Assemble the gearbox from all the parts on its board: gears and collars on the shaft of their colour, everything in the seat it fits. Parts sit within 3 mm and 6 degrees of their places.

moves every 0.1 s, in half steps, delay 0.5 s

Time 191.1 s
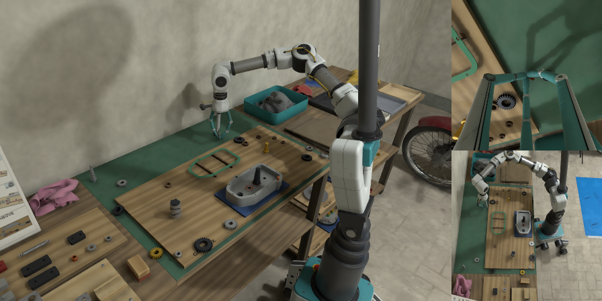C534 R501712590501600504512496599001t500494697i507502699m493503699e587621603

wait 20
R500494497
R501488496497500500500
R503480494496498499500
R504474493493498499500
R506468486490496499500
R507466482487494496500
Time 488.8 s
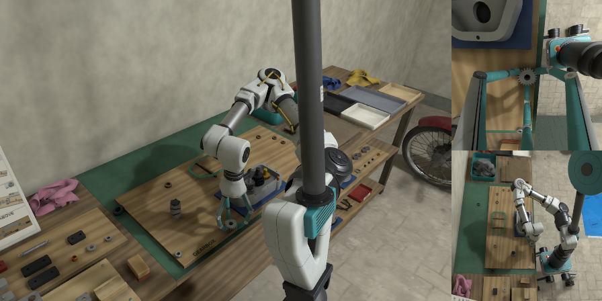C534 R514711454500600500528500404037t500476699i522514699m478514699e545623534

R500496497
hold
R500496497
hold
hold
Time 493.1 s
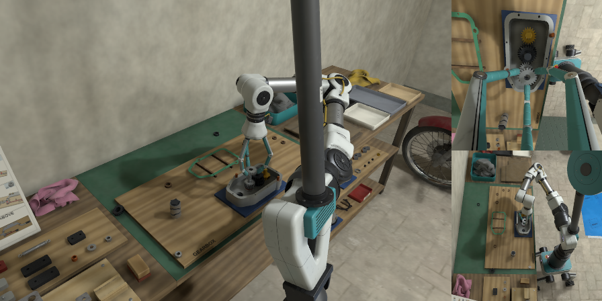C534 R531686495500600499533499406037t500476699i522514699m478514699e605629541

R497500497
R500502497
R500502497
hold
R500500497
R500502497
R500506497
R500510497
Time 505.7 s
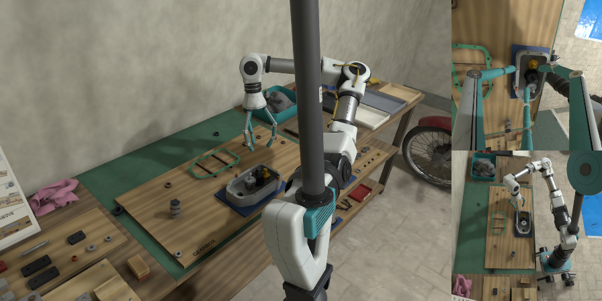C534 R538676522515597480535476409060t500464700i532519699m469518700e616614533

R584500578489510511500e547498470
R591502573490510513500e549502470
R598506569492510514500e548504472
R602510565492510514500e547508470
R605514559493512516500e545514472
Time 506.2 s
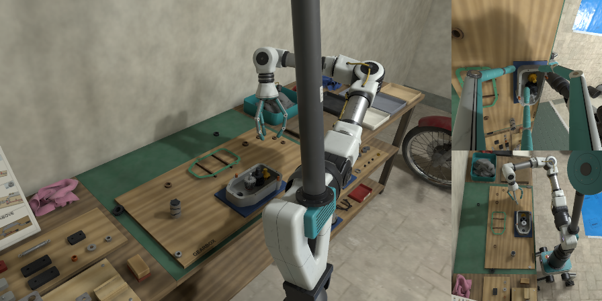C534 R549675537511595471531469410060t500464700i532519699m469518700e626611527

R608518554493512516500e544518473
R609520547494510517500e542522474
R609524538496510516500
R608528531497508517500
R605530525497508517500
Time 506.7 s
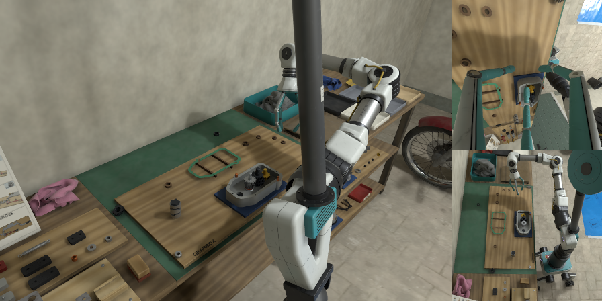C534 R569677554497592462528464411060t500464700i532519699m469518700e637612520

R599532520499508516500e534532483
R595534515499508516500e531534486
R588534508500508514500e530536487
R583534504499506513500e525534489
R574532500500506511500e521532493
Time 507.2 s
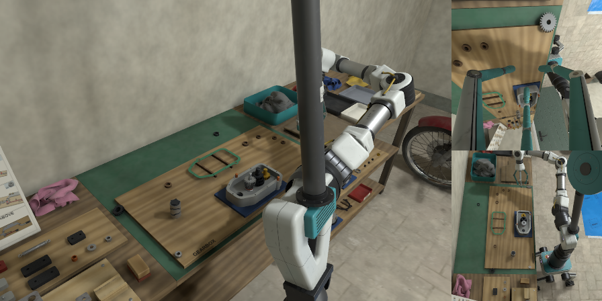C534 R591682563481589459526464410060t500464700i532519699m469518700e647615513

R566530498500504508500e517530494
R559528497500504508500e514528497
R549526496501504507500e510526499
R542522494501502507500e508524500
R533518493500502506500e506522503
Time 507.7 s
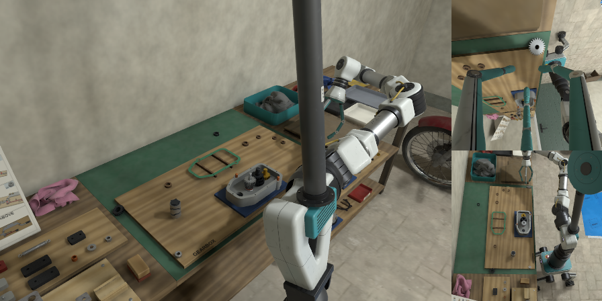C534 R608688566470586459525465409060t500464700i532519699m469518700e654621507

R525512494
R517508494
R508504497501500501500
R503500497
hold
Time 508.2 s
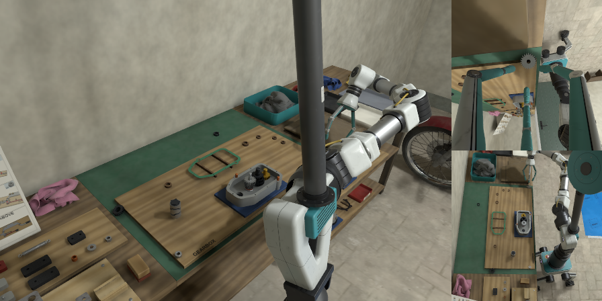C534 R621695566462583460524467409060t500464700i532519699m469518700e658625504

hold
hold
R499502496501498501500
R497508494503494503500t500501500m501499500
R494518492506490503500i499499500m501500500
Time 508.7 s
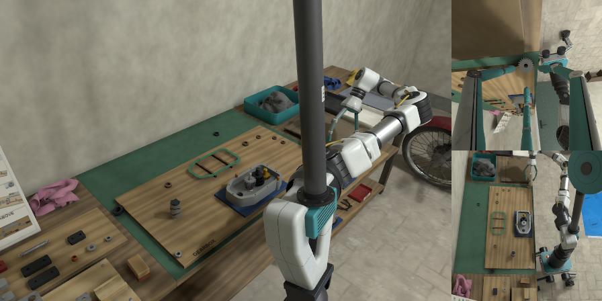C534 R624697566461583460524468409060t500464700i532519699m469518700e660626503

R491526489507486504500
R489530486
R487530484
R486532483
R486530483
R486524486
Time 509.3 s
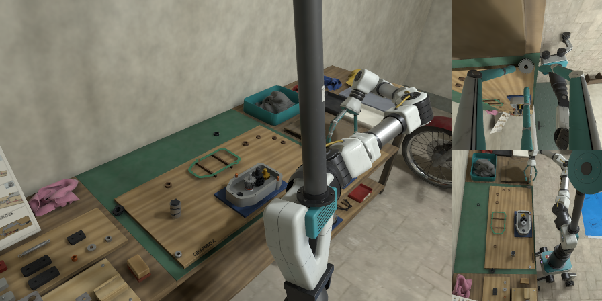C534 R623699566461583460528470409059t500465700i531518699m469518700e660627503

R490516490
R493508493
hold
hold
hold
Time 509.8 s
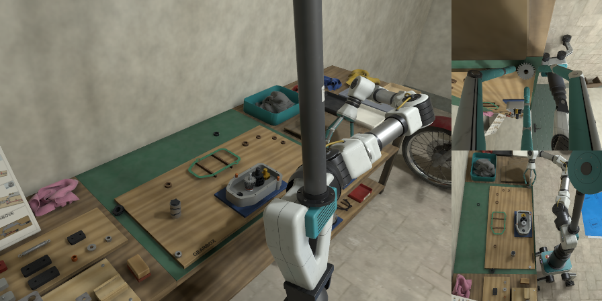C534 R620707563461583460532472410058t500465700i531518699m469518700e661628502

hold
R500500494
R499504493
R497506492
R496508493
R494508492
R493508493
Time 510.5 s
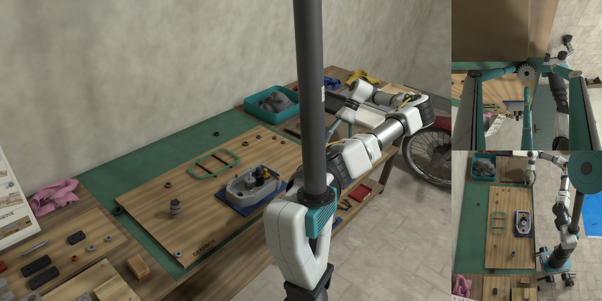C534 R619708562461583460532472409058t500465700i531518699m469518700e661628502

R493508493
R494506494
R496504493
hold
hold
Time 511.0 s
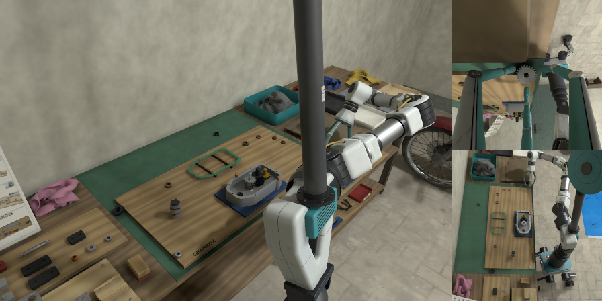C534 R618711561461583460532472409058t500465700i531518699m469518700e662628502

hold
Rt500503500i498499500m503498500
Rt500505500i496498500m505497500
Rt500505500i496497500m505497500
Rt500505500i496497500m505497500
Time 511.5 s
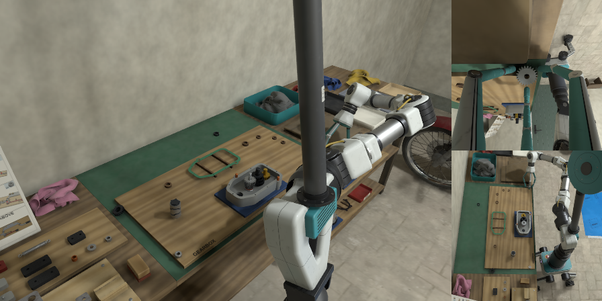C534 R617712560461583460532472409058t500465700i531518699m469518700e662629501

Rt500505500i496497500m505497500
Rt500500499i499500500m505497500
Rt500505498i493497498m507496498
Rt500514496i483491495m516491494
Rt500522494i473485491m525486490
Ri471484490m526486490
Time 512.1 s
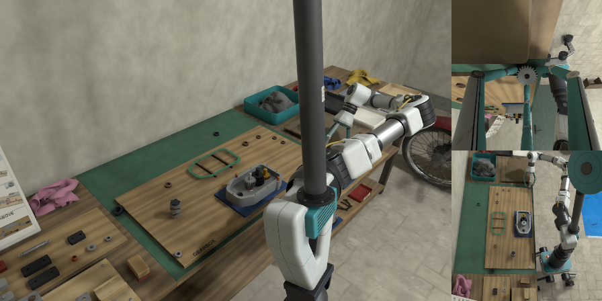C534 R617712560461583461532472409047t500470700i527515700m475514700e662629501

hold
Ri473485491m525487491
hold
hold
hold
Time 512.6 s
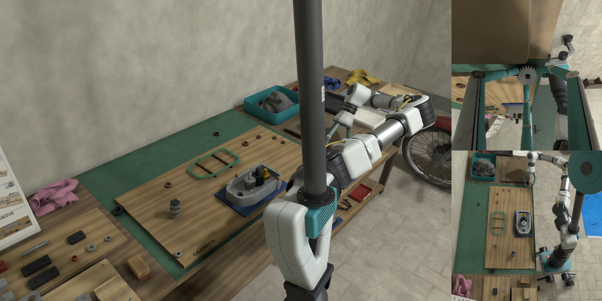C534 R617712560461583460532472409042t500474698i526515699m478512699e662629501

Rm526488490
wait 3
Ri472486490m525488491
hold
hold
R500494497
R501494499i471487490
R501492499
R501490499
R499488499
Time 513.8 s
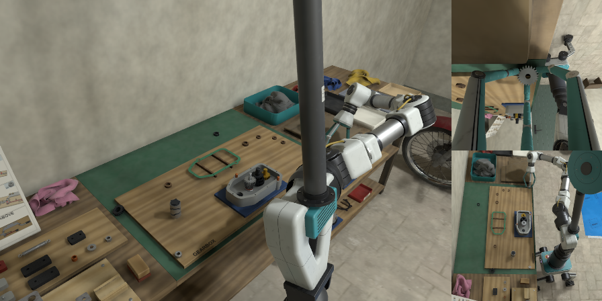C534 R617712560461583460532472409041t500474698i527514699m479513699e662629501

R499488499
R500488497
R500490497t500517496m526489491
hold
R500494497
hold
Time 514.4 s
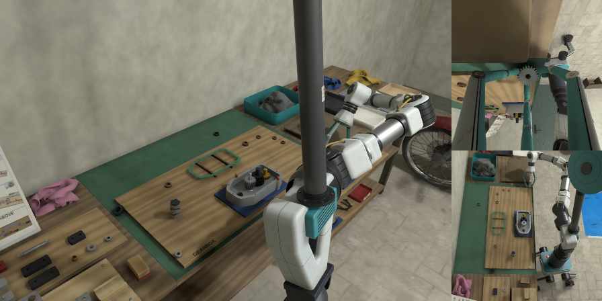C534 R618711561461583460532472409040t500475698i526514699m479513699e662628501

hold
R499488496
R496480496501500499500
R493468496503500497500t501516496i470487490m526489491e500502500
R489458494504500496500
R484446493506500497500
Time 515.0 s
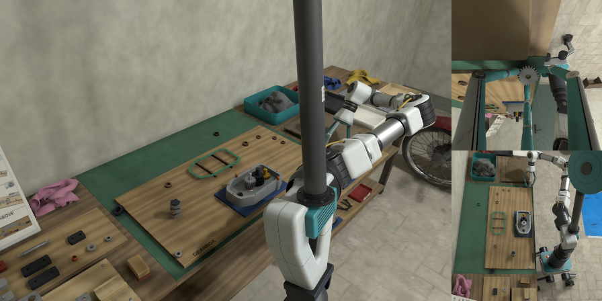C534 R617710561461583460532472409040t500475698i526514699m479513699e662628501

R479440490506500494500
R467442482508500492500
R455450475510500490500
R445462468510500490500
R439470462511500489500
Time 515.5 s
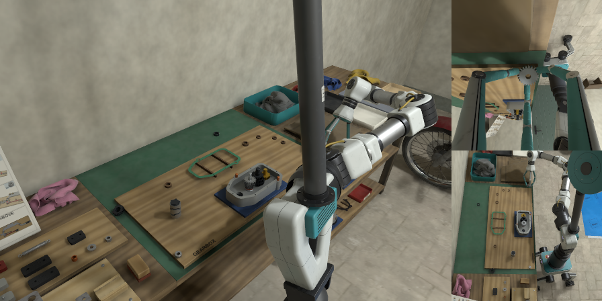C534 R616705561463585462531473409040t500475698i526515699m479513699e662627500

R435474460511500489500
R435474460511500489500
R435474463511500489500e494484497
R433474465511500489500e492486503
R436474465513500487500e490484504
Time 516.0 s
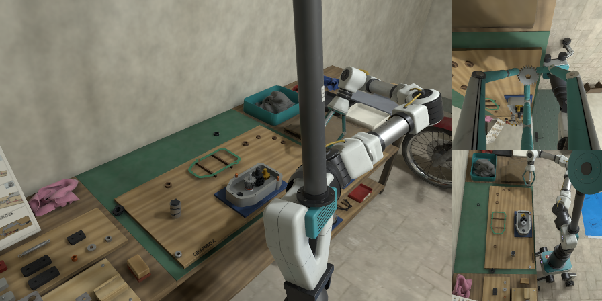C534 R609696558468589467530476408040t500475698i526515699m479513699e663621495

R438474460511500489500t501515496i470487489m527490491
R439476459511500489500
R436476456511500489500
R436480453511500489500
R438482452510500490500
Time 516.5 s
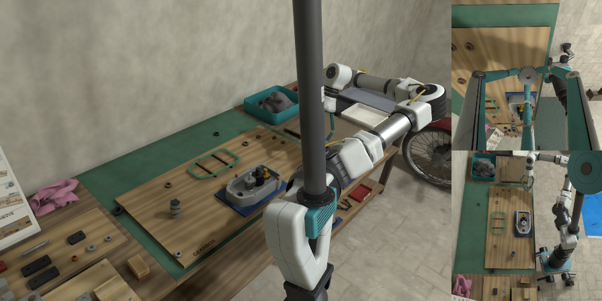C534 R594691550477594475528482406040t500475698i526515699m479513699e662615492

R442484451508498492500t501514497i469487489
R443484449507500493500
R443486449507500493500
R443486449507500493500
R443484449507500493500
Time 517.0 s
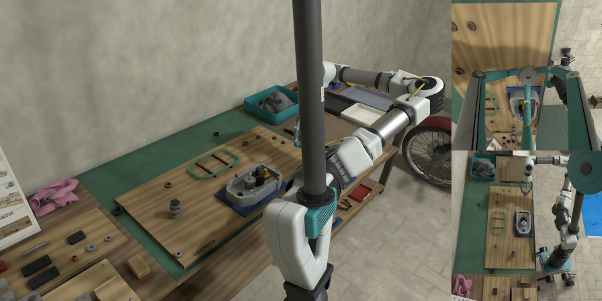C534 R581687542486598484526488404040t500475698i526515699m479514699e659610493

R446482449507500493500
R445484448506500494500e466482528
R445486448506500494500e462480530
R443486446506500494500
R442484445507500493500
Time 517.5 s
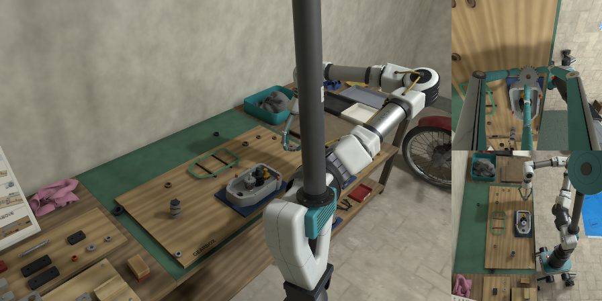C534 R570685532493599489526492404040t500475699i526515699m479514699e654605496

R445484445506500494500
R446486446506500494500
R448490448t501513497i469487489m527491491
R448492448
R449494449e451476516
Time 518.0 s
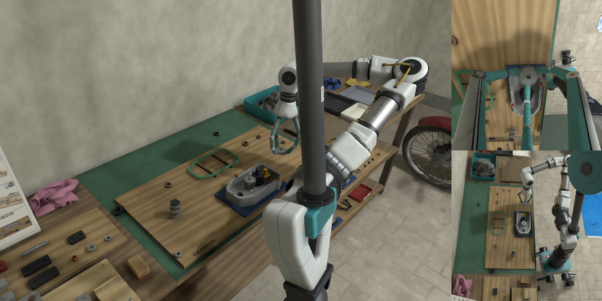C534 R558682522498600494526495403040t500475699i526515699m479514699e646598501

R449496449e452492528
R446498446e448490530
R443500444e443494531
R445502442e442496533
R450504445e443502537
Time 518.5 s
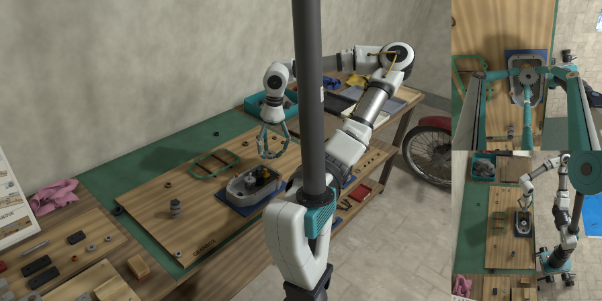C534 R548680513502600498525497403040t500475699i526515699m479514699e633589503

R460510455e452510537
R470514465e460508528
R482518476e472508520
R490516484e484506513
R496512490e492506508
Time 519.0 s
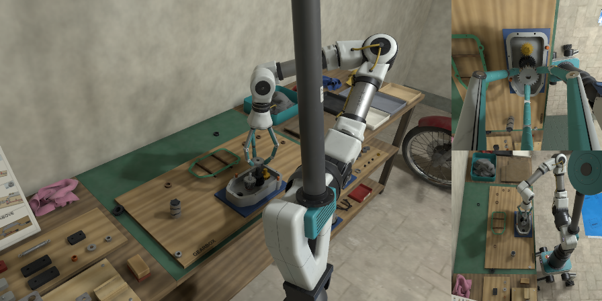C534 R536681502502600498525497403040t500475699i526515699m479514699e621584508

R499510493e496508507
Re499508507
R500502497t501512496m527492491
Rt501512496
Rt501512497i469487488
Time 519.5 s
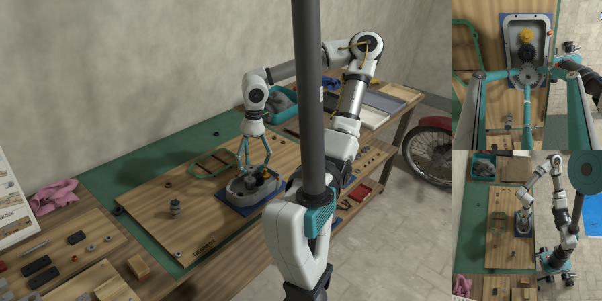C534 R530684495502600497525497403040t500475699i526515699m479514699e612584513

hold
hold
R503498497501500499500
hold
hold
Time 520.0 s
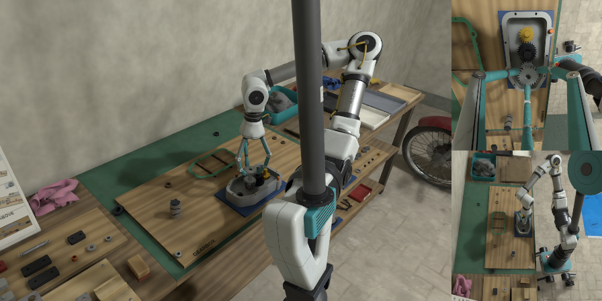C534 R529686495501600497525497403040t500475698i526515699m479514699e611584513

R501500499
hold
R500500500
R500500500
hold
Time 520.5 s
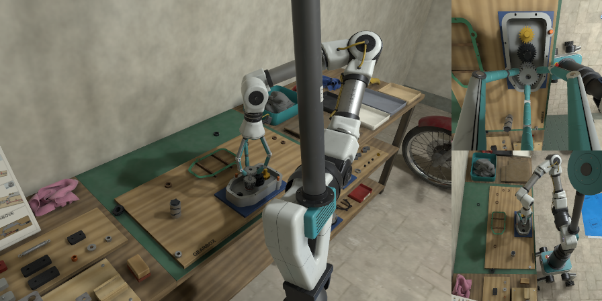C534 R530686495502600498525497403040t500475698i526515699m479514699e611584513

R500500497
R499500496
hold
hold
hold
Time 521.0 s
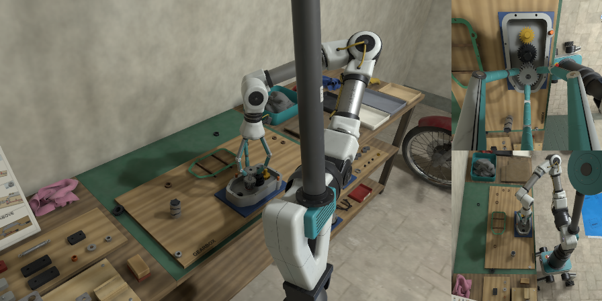C534 R530686495502600498525497403040t500475698i526515699m479514699e611584513

Rt501512497i469488489m528493491
R500498494
R500500494
hold
R500502497
R503506497
R503508497t501511497i468488489
R503508497
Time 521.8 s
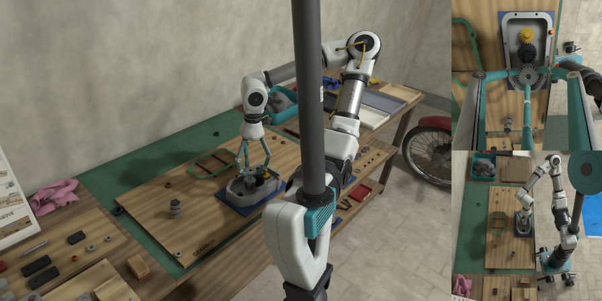C534 R529687495502600498525497403040t500475698i526515699m479514699e610584513

R501508496
R501508496
R501506496
R501502496
hold
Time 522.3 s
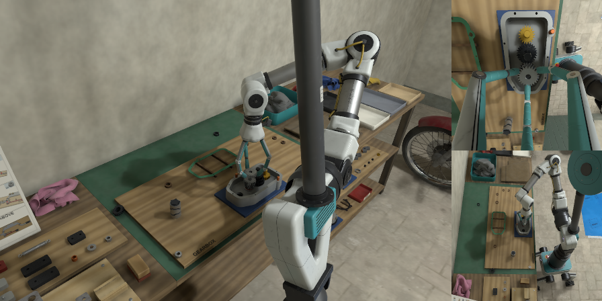C534 R530689495502600498525497403040t500475698i526515699m479514699e610584514

hold
R500498497501500501500
hold
R499500499
R499500499500500503500
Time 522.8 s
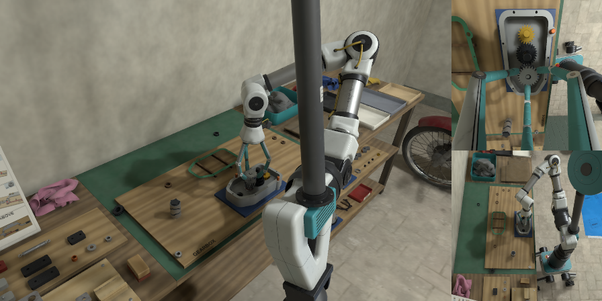C534 R530690495502600498525497403040t500475698i526515699m479514699e609584514

hold
R500500497
hold
hold
hold
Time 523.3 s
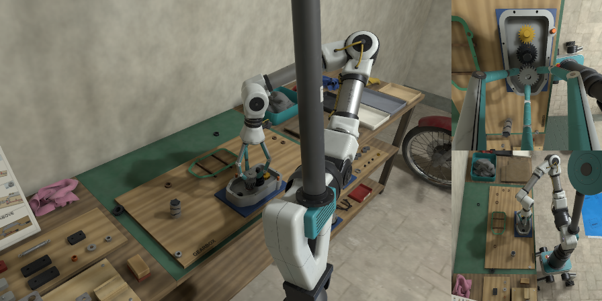C534 R530691495501600498526498403040t500475698i526515699m479514699e609584514

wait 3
R500498497
hold
R500500497
R500502497
R500504497
R500504497
hold
hold
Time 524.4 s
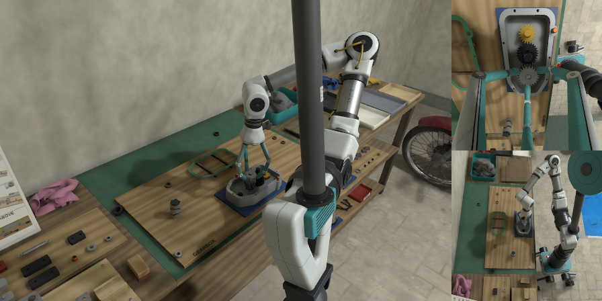C534 R530691495500600498526498403040t500475698i526515699m479514699e610585514

hold
R500498497
R500500497
hold
R500500497
R500500497
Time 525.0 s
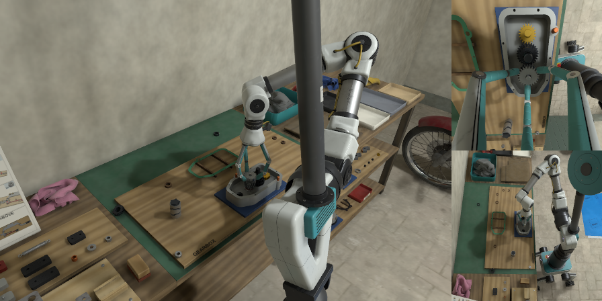C534 R530692495500600498526498403040t500475698i526515699m479514699e609585515

R500500497
R500502497
R500502497
R500502497
R500502497
R500502497
